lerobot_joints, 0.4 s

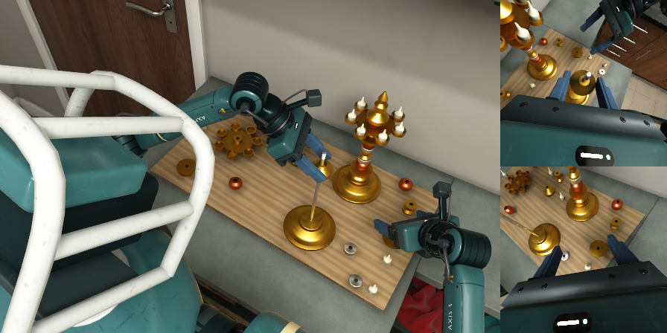R joints 26 51 -18 102 -104 67 -24, 532 -268 139, 50 51 -70, 71 -70 0, 85. L joints 64 12 -51 95 -111 77 -7, 491 -92 246, 19 -68 -71, -96 -27 0, 47. Torso joints 413. Base. Camera -52 -268 927, 53 33 -78, 53 -85 0
{"right_j1.pos": 26.1, "right_j2.pos": 50.9, "right_j3.pos": -17.6, "right_j4.pos": 102.5, "right_j5.pos": -104.4, "right_j6.pos": 67.1, "right_j7.pos": -24.2, "right_grip.pos": 77, "left_j1.pos": 63.5, "left_j2.pos": 12.5, "left_j3.pos": -51.2, "left_j4.pos": 95.4, "left_j5.pos": -110.8, "left_j6.pos": 76.9, "left_j7.pos": -7.4, "left_grip.pos": 43, "t1.pos": 413.2, "forward.pos": 0.0, "left.pos": 0.0, "turn_left.pos": 0.0}

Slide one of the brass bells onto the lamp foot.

{"right_j1.pos": 28.2, "right_j2.pos": 45.4, "right_j3.pos": -21.6, "right_j4.pos": 90.8, "right_j5.pos": -105.8, "right_j6.pos": 63.3, "right_j7.pos": -32.7, "right_grip.pos": 61, "left_j1.pos": 56.3, "left_j2.pos": 14.4, "left_j3.pos": -54.7, "left_j4.pos": 95.2, "left_j5.pos": -114.6, "left_j6.pos": 70.1, "left_j7.pos": -11.3, "left_grip.pos": 32, "t1.pos": 413.3, "forward.pos": -0.1, "left.pos": 0.1, "turn_left.pos": 0.0}
